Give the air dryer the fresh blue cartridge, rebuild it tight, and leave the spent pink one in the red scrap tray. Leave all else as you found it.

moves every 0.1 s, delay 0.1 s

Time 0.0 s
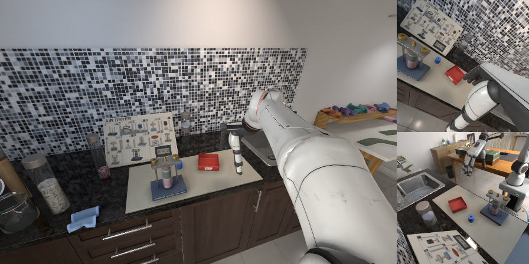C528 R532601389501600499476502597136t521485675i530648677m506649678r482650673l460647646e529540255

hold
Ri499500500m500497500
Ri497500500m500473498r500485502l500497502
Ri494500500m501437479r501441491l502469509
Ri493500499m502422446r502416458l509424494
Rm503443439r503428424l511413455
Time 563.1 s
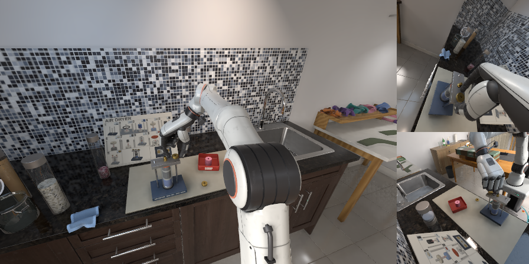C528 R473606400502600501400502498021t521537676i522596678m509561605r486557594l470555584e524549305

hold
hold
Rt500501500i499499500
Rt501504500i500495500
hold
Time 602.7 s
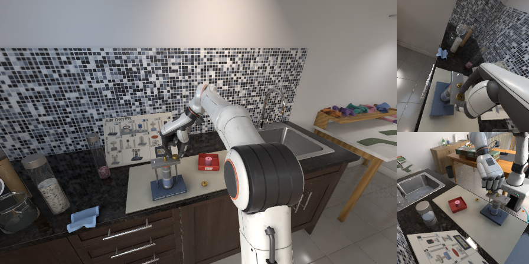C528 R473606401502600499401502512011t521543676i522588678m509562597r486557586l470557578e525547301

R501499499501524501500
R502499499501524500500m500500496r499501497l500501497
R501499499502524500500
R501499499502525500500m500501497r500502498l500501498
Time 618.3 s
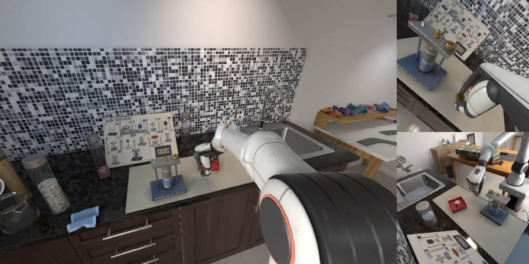C528 R504630403502600499454501589011t522543677i522589678m510562591r486559581l470558573e530540275

R491465498500490500500
R489467498499490500500
R488467498499490501500
R488467498499490501500
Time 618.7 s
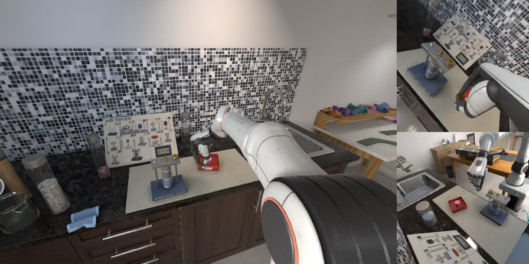C528 R500617402502600500442501582011t522543677i522589678m510564590r486560580l469559572e530540275

R489467498499489500500
R486468498499489500500
R482471497499488501500
R478475496500487501500
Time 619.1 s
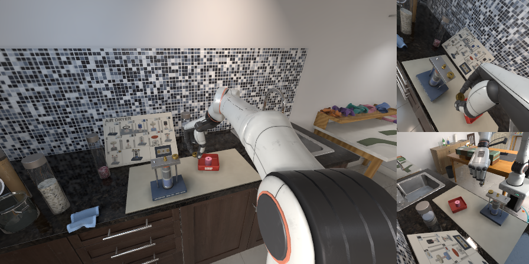C528 R493601401502600500428502569011t522543677i522589678m510564590r486560580l469559572e530540278

R474480496500487501500
R470487495499487501500
R467492494499487500500
R467496494500488500500
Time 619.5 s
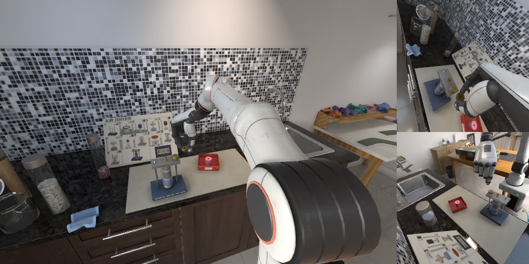C528 R482595399502600500416502555011t522543677i522589678m510564590r486560580l469559572e528541282

R467499493500489501500
R467500493499489501500
R467499493500489501500
R466499494500488501500
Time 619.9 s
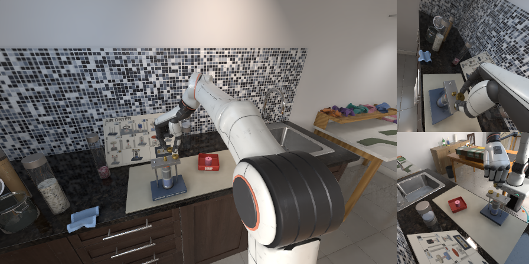C528 R467595396503600500408502539011t522543677i522589678m510564590r486560580l469559572e525542288

R467500493500489501500
R472505494500491501500
R478510495500492501500
R488514497500495501500
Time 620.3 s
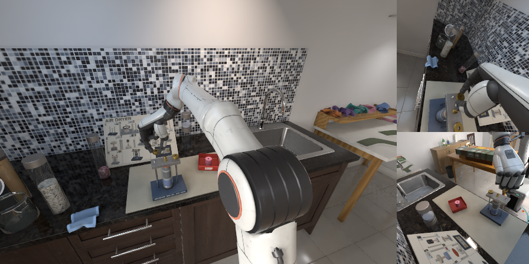C528 R453596394503600501403502524011t522543677i522589678m510564590r486560580l469559572e521544293

R496515499
R500510498
R501506498500500501500
hold
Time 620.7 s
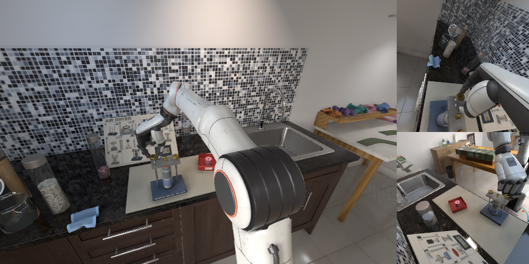C528 R450602393502600500402502521011t522543677i522589678m510564590r486560580l469559572e520545294

hold
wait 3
R502499499
hold
hold
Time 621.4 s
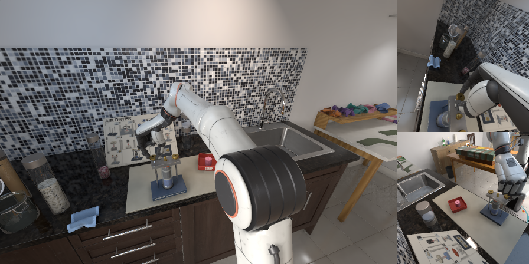C528 R451603393502600500402502521011t522543677i522589678m510564590r486560580l469559572e520545294

hold
R502499499
hold
R502500499
R502500499
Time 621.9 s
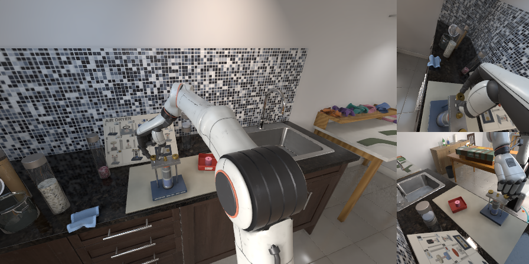C528 R451603393502600500402502521011t522543677i522589678m510564590r486560580l469559572e520545294

hold
R502499499
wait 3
R501499498
R501500498
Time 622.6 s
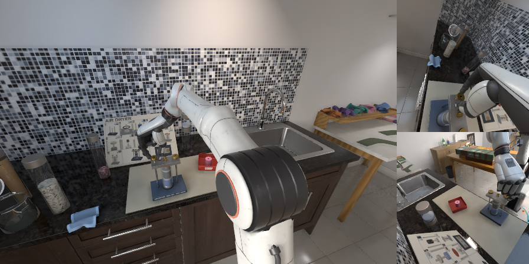C528 R451603393502600500402502521011t522543677i522589678m510564590r486560580l469559572e521545294

hold
R501501499
R501501499
R501501499
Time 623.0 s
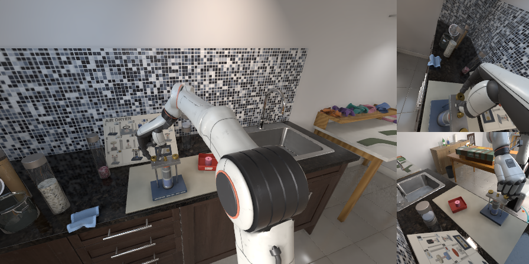C528 R451604393502600500402502521011t522543677i522589678m510564590r486560580l469559572e521545294

hold
R501500499
R501501499
R501501499
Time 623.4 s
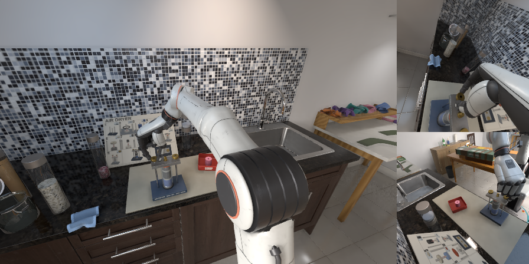C528 R451605393502600500402502521011t522543677i522589678m510564590r486560580l469559572e521545294

R501501499
hold
R501500499
R501500499
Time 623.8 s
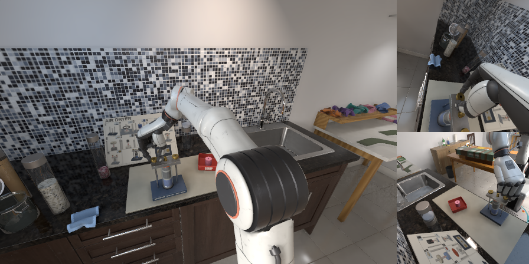C528 R451605393502600500402502521011t522543677i522589678m510564590r486560580l469559572e521545294

hold
R501499499
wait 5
R501499499500503500500
R501499499500508500500
R501499499500515500500
R501499499500522500500
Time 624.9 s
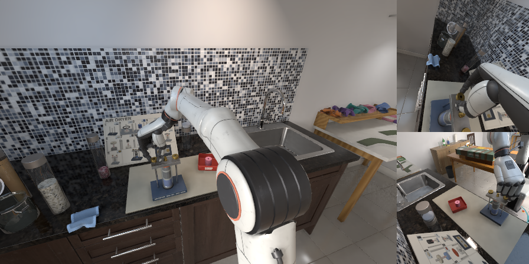C528 R451605393502600500404502530011t521543677i522589678m510564590r486560580l469559572e521544291

R501499499501527500500
R502499499501530500500
R501499499501530500500
R501499499502528500500
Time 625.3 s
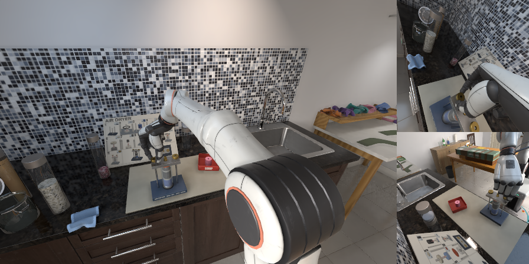C528 R451606394501600498425502566011t521544677i522589678m510564590r486560580l469559572e524541281

R502499498502527499500
R501499498501527499500
R501500499500528499500
R501500499500529499500
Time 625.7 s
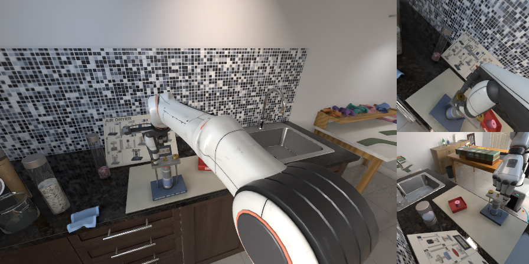C528 R451605394500600498459502591011t521544676i522589678m510564590r486560580l469559572e524540277

R501499499501530499500
R501499498501532499500
R501499499500533499500
R502499499499533498500
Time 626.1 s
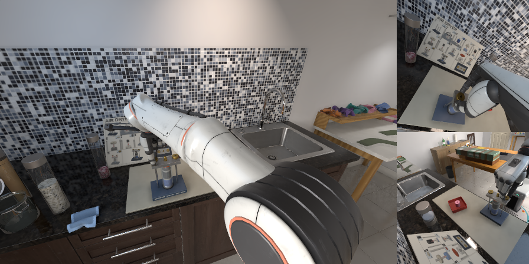C528 R452605394499600499499501600011t521544676i522589678m510564590r486560580l469559572e522541278

R502500499499532498500
R501500498500533498500
R501500498499532499500
R501500499499529499500
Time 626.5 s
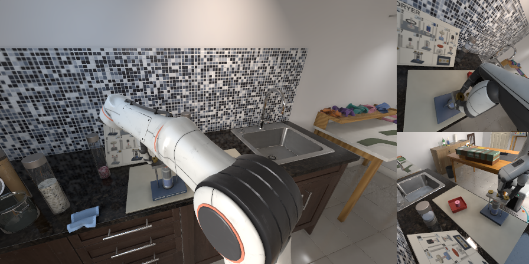C528 R452605394499600500553501585011t522545676i522589678m510564590r486560580l469559572e510545288

R501500498499525499500
R502500498499518499500
R502500498498511499500
R502500498498505499500
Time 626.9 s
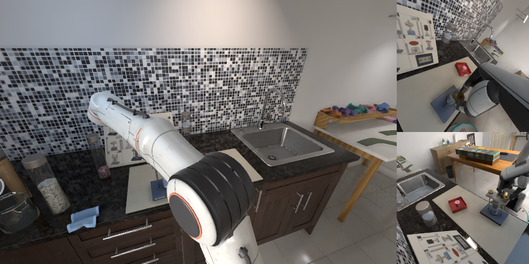C527 R452600393499600500577501564011t522544677i522589678m510564590r486560580l469559572e502544294

hold
hold
R501499499500500500500
hold
hold
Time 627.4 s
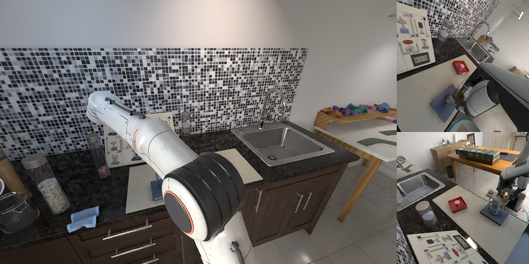C527 R452600393499600499579501561011t522544677i522589678m510564590r486560580l469559572e502545294

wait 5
Rt499516495m500500499r499501499l500501500
Rt499508498i501492498
Rt500499500i500501500m500500501r500499500l500499500
Rm500500501r501499500l500499500
Rt500498500i500501500
Rt500498500i500501500
Rt500497500i500503500l501500500
Rt500495500i500505500m500499506r499500504l501499502
Rr499498505l501498507
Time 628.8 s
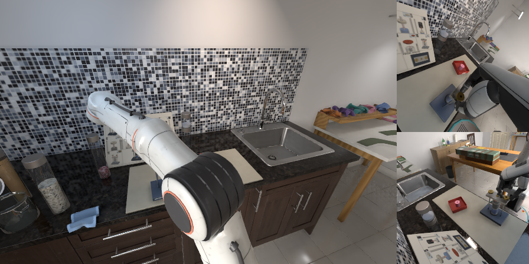C528 R452606394499600499579501561016t522541677i522593678m510564590r487560580l469559572e501550295

Ri500502500m500496508r499498510l501498506
Rm499499508r500498508l501497506
R502499500500497500500t500499500m499500507r500499506l501499506
R502499499500493500500m499502505r500500503l500500505
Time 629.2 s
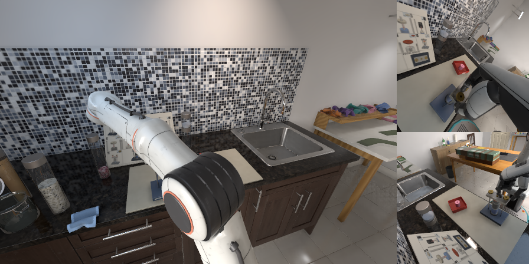C527 R452601393499600499579501561020t522537677i522597678m510560599r486557589l470556579e501545295

R502499499500485500500t499500500m500500503r500500503l500501504
R502499499500475500500m500500503l500500502
R502498499500467501500
R502498498500461501500
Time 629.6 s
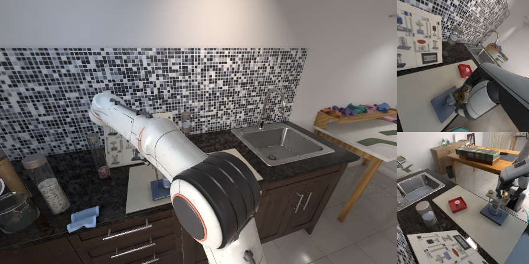C527 R452601393501600498563501578021t521537677i522597678m509561604r486557593l470556584e507541290

R501499498501458501500
R501499499501459502500
R501498499501462502500
R502498499501465502500
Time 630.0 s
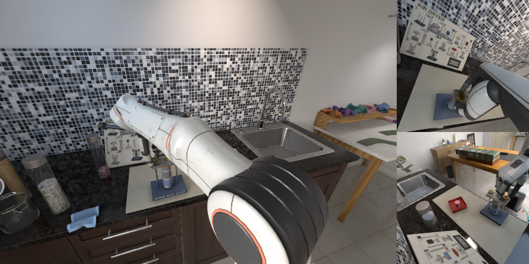C528 R452606394503600497499503600021t521537677i522597678m509561605r486557594l470555585e521541279

R502498499501469503500
R502498500501471503500
R501499500500472502500
R501499500500472501500
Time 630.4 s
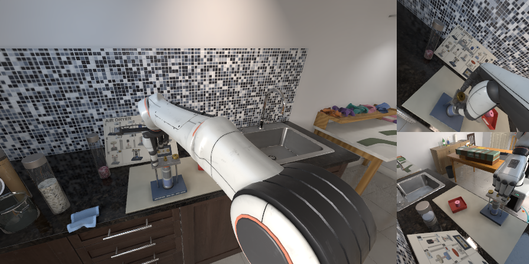C528 R451606393502600499458502591021t521537677i522597678m509561605r486557594l470555585e524540277

R501499500500472501500
R501499500500472502500
R501499500499472502500
R501499500499471501500
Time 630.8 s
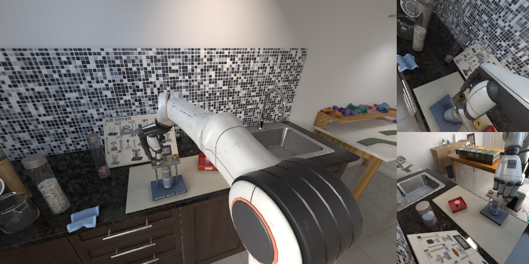C528 R451606393503600500420502560021t521537677i522597678m509561605r486557594l470555585e523542284

R501500499499471501500
R501500499499477501500
R501499499499485501500
R501499499499493501500
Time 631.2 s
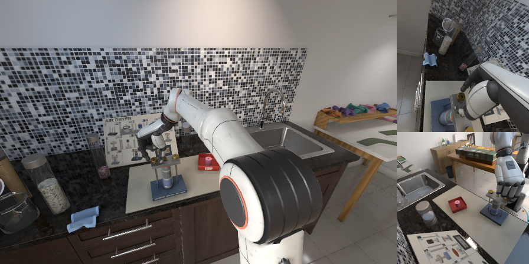C528 R451606393502600501404502529021t521537677i522597678m509561605r486557594l470555585e521544291

hold
R501499499
hold
Rt500502500i499497500
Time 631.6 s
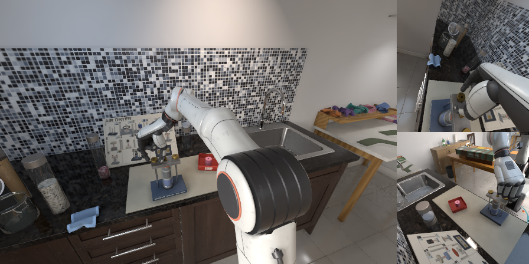C528 R451606393501600500403501523021t521537677i522597678m509561605r486557594l470555585e521544293

Rt500505500i499494500
Ri500494500
Rt500504500i500493500
Rt500504500i501493500
Rt500504500i500496499
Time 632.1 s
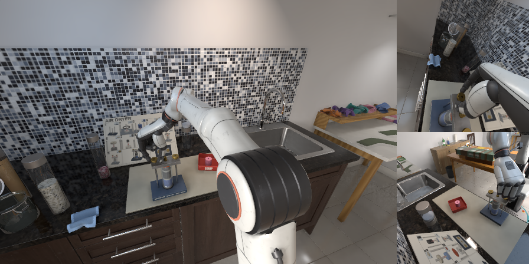C528 R451606393501600500403501523013t521542677i522591679m509561605r486557594l470555585e521544293

Rt500502499i501495498
Rt501508498i502489497m500500497r500500497l501501497
Rt502515496i503483495m500499495r500500496l501501496
Rt502517495i503481494r500500496
Rt501517495i502481494m500500495r500500496l501501496
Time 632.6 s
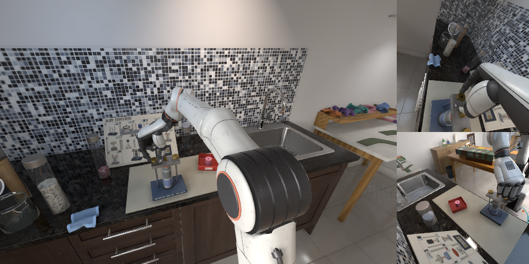C528 R451606393501600500403501523010t522543676i522588678m509561602r486557590l470556582e521544293

R501498499500503500500m500500495r500500496
R501498499500508500500r500501496l501501497
R502498499500516500500t502517495m500500496r500501496l500500497
R502498499500523500500m500500496r500501496l500500497
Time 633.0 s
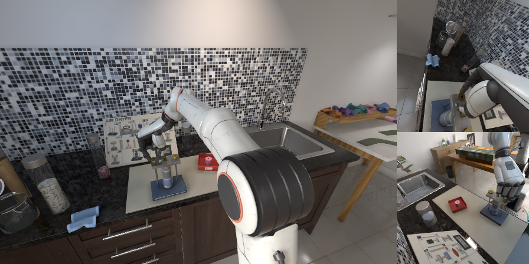C528 R451606393502600500404502529010t521544676i522588678m509561597r486557586l471557578e521544292

R502498499501527500500m500500496r500501496l500500497
R502498499501529500500m500500496r500501496l500501497
R502498499501529499500
R502498499501528499500m500501497r499502498l500501498
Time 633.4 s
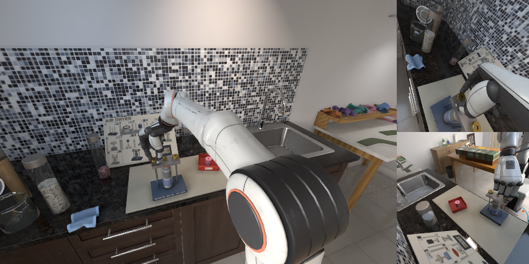C528 R451606393501600498426502568009t521544676i522589678m509562592r486559581l470558574e524541280

R502498498502527499500
R502498498502527499500m500502498r499502499l500501499
R502499498501528499500
R502498498500529499500
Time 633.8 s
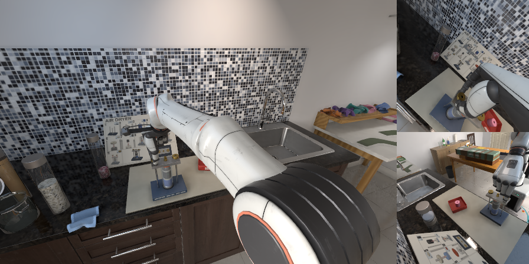C528 R451606393500600499456501590010t521545676i522589678m509563589r486560580l469559573e524540277

R502498499500531499500
R502499499500533498500
R502499498500536498500
R502499498500537499500
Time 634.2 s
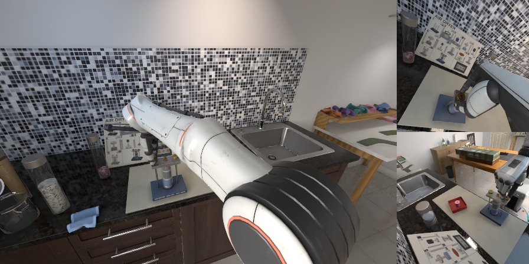C528 R452606394499600498508502600010t522545676i522589678m510564589r486561580l469559572e519541280

R502499498499537499500
R502499498499536498500
R502499498499533498500
R501499498499528499500
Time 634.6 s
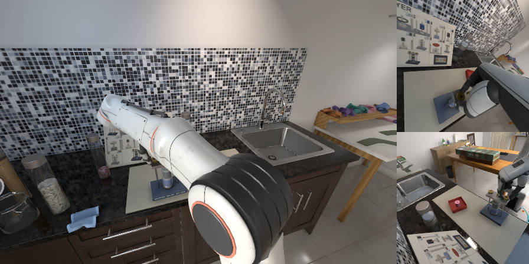C528 R452606394498600499555501584010t523545676i522589678m510564589r486561580l469559572e511545287

R501499498498520499500
R502499498498511499500
R502499498499505499500t499515496i503480494
hold
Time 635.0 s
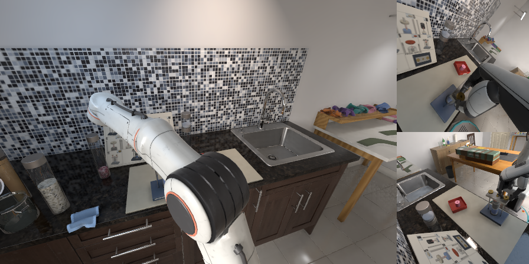C527 R452601393498600499578502562010t523544676i522589678m510564589r486561580l469559572e502544293

hold
R501499499500500500500
hold
hold
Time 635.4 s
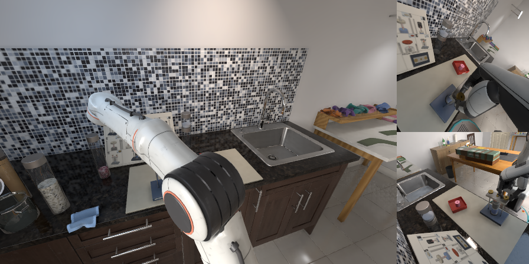C528 R452606394499600500580501560011t523544676i522588678m510564589r486561580l469559572e502550295

hold
R501499499500500500500
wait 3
R501499499500500500500
hold
hold
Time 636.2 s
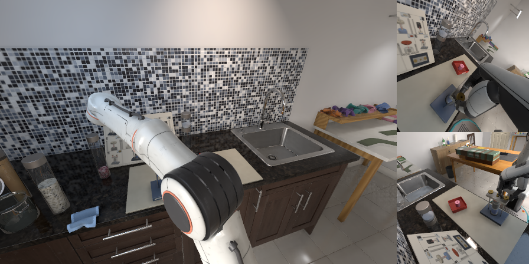C528 R452606394499600500580501560011t522544676i522588678m510564589r486561580l469559572e501550296

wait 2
Rt500509498i502489497
Rt500501500i500499500
Rt500499500i500501500
Rt500499500i500501500
Rt500498500i500501500
Rt500497500i500502500
Rt500494500i500507499m500500503r500498503l500499502
Rm500498510r500497509l501497507
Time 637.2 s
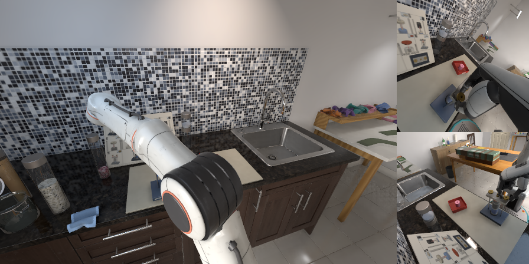C528 R452606394499600500580501560016t522540677i522592679m510564589r486561580l469559572e501550296

Rt500497500i500504499m500499507r500499507l501498505
Rm499500509r500499504l502497505
R502499499500497500500i500499500r500500503l501498504
R502499498499492500500m499502505l501498504
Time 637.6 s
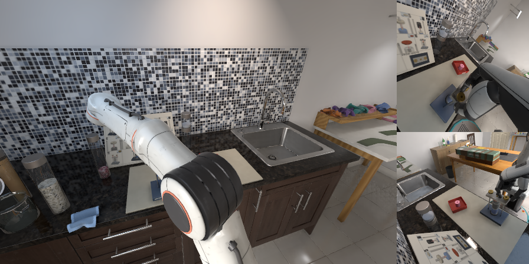C527 R452601393499600500580501560022t522536677i522597678m509562597r486558587l470556578e501545295

R502498498499485500500m500500503r500500503
R502498498500477501500m500500503r500500503l500500502
R502498499500469501500r500500503
R502498499500462501500m500500502r500500503l500501502
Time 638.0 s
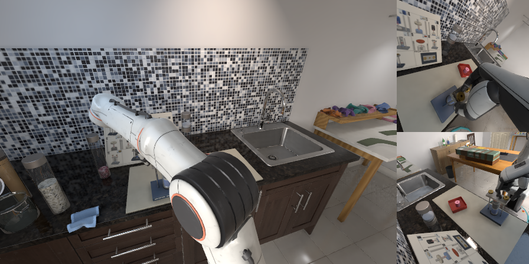C527 R452602393500600498564502577022t522536677i522597678m509563603r486558591l470554582e506542290

R501498499501459501500m500499502r500499502
R502497499501459502500
R502497499501460502500i499499500
R502498499501465502500
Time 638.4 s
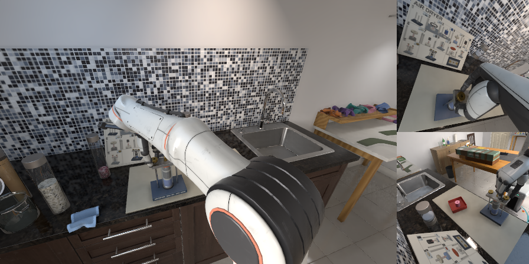C528 R452606394502600497502503600022t522536677i522597678m509562605r486557594l470555584e521541279

R501498499501468502500
R501498500501470502500i500499500
R502498500501472502500
R502499500500473502500
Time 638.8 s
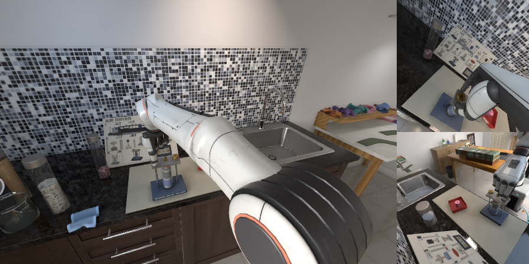C528 R451606393503600499454503589022t522536677i521597678m509561605r486557594l470555584e524541277

R501498500500473502500
R501498500500472502500
R501498500500472502500
R501499500499471501500
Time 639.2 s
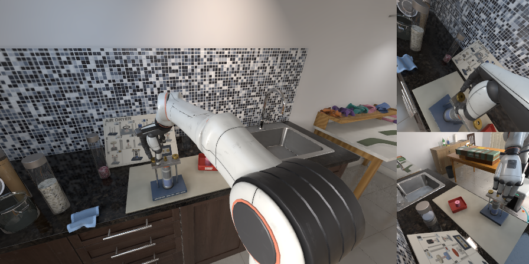C528 R451606393503600500425502566021t522536677i522597678m509561605r486557594l470555584e524541281

R501499500499470501500
R501500500499475501500
R501499499499484501500
R501499499499492500500
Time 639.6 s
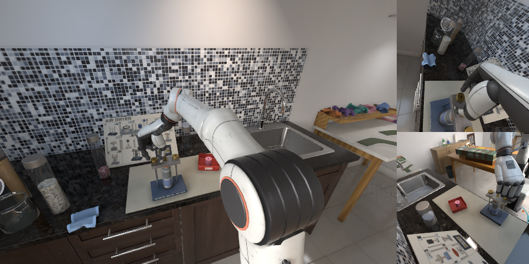C528 R451606393502600501404501527021t522536677i522597678m509561605r486557594l470555584e521544292

R501499499499497500500
hold
hold
Rt500504500i500496500
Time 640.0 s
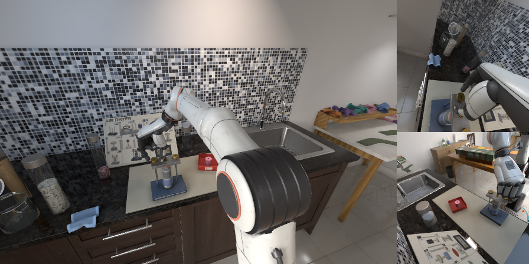C528 R451606393502600501403502522021t522536677i522597678m509561605r486557594l470555584e521544293

Rt500505500i500495500
hold
Rt500504500i500495500
Rt499504500i500495500
Ri500495500
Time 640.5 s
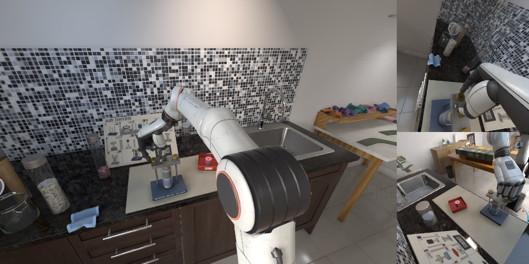C528 R451606393502600500403502523014t522541677i522592678m509562605r486557594l470555584e521545293

R501499499500501500500t500501499i500497499
R501499499500505500500t501507498i501491497m500500498r500501497l500500498
R501500499500510500500t501514496i502485495m500500495r500500496l501500496
R502499499500518500500t501517495i502483495r500500496l501501496
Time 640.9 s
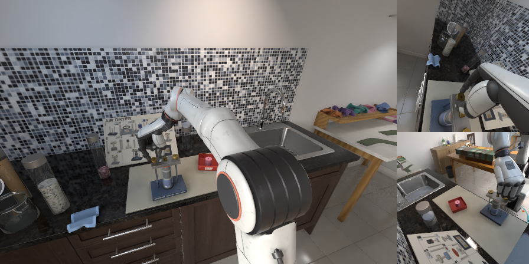C528 R451606393502600500403502526012t522542676i522590678m509562605r486557593l470555584e521544293

R502499499500525500500t502517495m500500495r500500496l501501496
R502499499501528500500m500500496r500500496l501501496
R502499499502529500500m500500496r500501496
R502499499501529500500m500500496r500501496l500501497
